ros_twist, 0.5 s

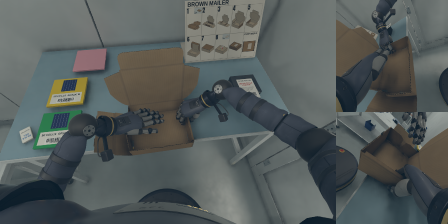R 478 -34 818, -2 5 -100, -24 97 6, 6, tips 15 40 124, 21 60 125, 4 61 124, -12 61 121, -27 64 109. L 359 142 895, 7 -15 -99, -62 77 -16, 29, tips 56 -104 75, 26 -143 97, 4 -153 102, -17 -145 98, -40 -122 85. Base. Head 7 58. Camera 118 8 1475, 52 6 -85, 12 -99 0

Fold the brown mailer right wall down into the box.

right_twist: {linear: {x: -0.001, y: 0.001, z: 0.001}, angular: {x: 0.09, y: 0.01, z: 0.00}}
right_gripper: {position: 0.000}
right_thumb: {thumb_x: 0.000, thumb_y: 0.000, thumb_z: 0.000}
right_index: {index_x: 0.000, index_y: 0.000, index_z: 0.000}
right_middle: {middle_x: 0.000, middle_y: 0.000, middle_z: 0.000}
right_ring: {ring_x: 0.000, ring_y: 0.000, ring_z: 0.000}
right_little: {little_x: 0.000, little_y: 0.000, little_z: 0.000}
left_twist: {linear: {x: -0.045, y: -0.043, z: 0.096}, angular: {x: 0.45, y: 0.22, z: -0.16}}
left_gripper: {position: 0.029}
left_thumb: {thumb_x: 0.002, thumb_y: 0.000, thumb_z: 0.001}
left_index: {index_x: 0.000, index_y: 0.000, index_z: 0.000}
left_middle: {middle_x: 0.000, middle_y: 0.000, middle_z: 0.000}
left_ring: {ring_x: 0.000, ring_y: 0.000, ring_z: 0.000}
left_little: {little_x: 0.000, little_y: 0.000, little_z: 0.000}
cmd_vel: {linear: {x: 0.000, y: 0.000}, angular: {z: 0.000}}
head: {pan: 0.00, tilt: 0.00}
